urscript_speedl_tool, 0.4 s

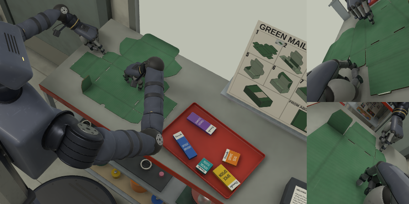R -76 1352 1008, 1 100 1, -77 0 64, 31, tips 13 15 125, 15 79 126, 6 43 75, -10 40 66, -22 39 59. L -269 1370 1225, 16 99 -5, -94 17 30, 0, tips 33 -78 95, 28 -104 123, 5 -40 64, -10 -38 59, -22 -37 54. Base. Camera 1370, 0 83 56, 100 -1 0

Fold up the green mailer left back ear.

speedl(in_tool([0.000, 0.000, 0.000, 0.00, 0.00, 0.00]), a=5) # right
rq_move(167) # right
set_thumb([0.006, -0.004, -0.002]) # right
set_index([-0.001, 0.004, 0.000]) # right
set_middle([0.000, 0.000, 0.000]) # right
set_ring([0.000, 0.000, 0.000]) # right
set_little([0.000, 0.000, 0.000]) # right
speedl(in_tool([0.001, -0.002, 0.015, 0.49, -0.02, -0.01]), a=5) # left
rq_move(255) # left
set_thumb([0.000, 0.000, 0.000]) # left
set_index([0.001, -0.007, -0.005]) # left
set_middle([0.000, 0.000, 0.000]) # left
set_ring([0.000, 0.000, 0.000]) # left
set_little([0.000, 0.000, 0.000]) # left
set_base([0.000, 0.000, 0.000])
